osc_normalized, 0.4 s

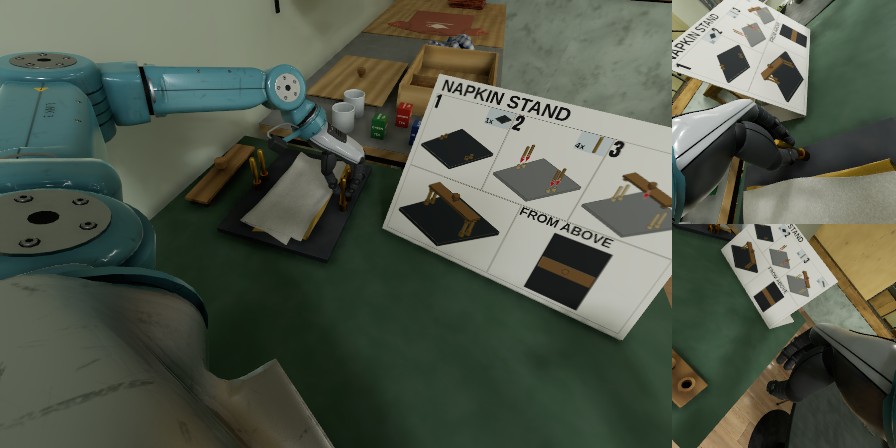R 475 -228 167, 1 0 -100, 76 65 1, 30, tips 15 25 124, 21 69 126, 4 70 125. L 473 444 71, 0 0 -100, -78 62 0, 2, tips 16 -37 124, 22 -56 125, 4 -52 125. Base. Head 51 46. Camera 152 63 482, 43 55 -72, 78 -62 0

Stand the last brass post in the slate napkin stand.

[0.000, 0.000, 0.000, 0.000, 0.000, 0.000, 0.38, 0.000, 0.000, 0.000, 0.000, 0.000, 0.000, 0.000, 0.000, 0.000, 0.000, 0.000, 0.000, 0.000, 0.000, 0.000, 0.92, 0.002, 0.068, 0.019, 0.006, -0.055, 0.019, -0.002, -0.010, -0.002, 0.000, 0.000, 0.000, 0.000, 0.000]
